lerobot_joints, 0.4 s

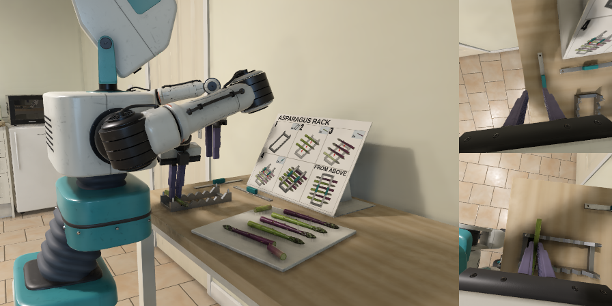R joints 107 -4 -101 104 -80 60 15, 291 153 36, 0 26 -97, 100 1 0, 11. L joints 100 51 -88 80 94 -101 -147, 523 340 112, 0 0 -100, 6 -100 -1, 39. Torso joints 309. Base. Camera -143 -948 376, 49 85 -18, 87 -50 0
{"right_j1.pos": 107.0, "right_j2.pos": -3.9, "right_j3.pos": -100.6, "right_j4.pos": 104.0, "right_j5.pos": -79.9, "right_j6.pos": 60.3, "right_j7.pos": 15.2, "right_grip.pos": 8, "left_j1.pos": 100.0, "left_j2.pos": 50.5, "left_j3.pos": -87.6, "left_j4.pos": 79.7, "left_j5.pos": 94.4, "left_j6.pos": -101.5, "left_j7.pos": -146.6, "left_grip.pos": 30, "t1.pos": 308.8, "forward.pos": 0.0, "left.pos": 0.0, "turn_left.pos": 0.0}

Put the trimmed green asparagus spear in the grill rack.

{"right_j1.pos": 107.0, "right_j2.pos": -4.0, "right_j3.pos": -100.6, "right_j4.pos": 103.9, "right_j5.pos": -80.0, "right_j6.pos": 60.3, "right_j7.pos": 15.3, "right_grip.pos": 20, "left_j1.pos": 100.0, "left_j2.pos": 50.5, "left_j3.pos": -87.6, "left_j4.pos": 79.7, "left_j5.pos": 94.4, "left_j6.pos": -101.5, "left_j7.pos": -146.6, "left_grip.pos": 30, "t1.pos": 308.8, "forward.pos": 0.0, "left.pos": 0.0, "turn_left.pos": 0.0}
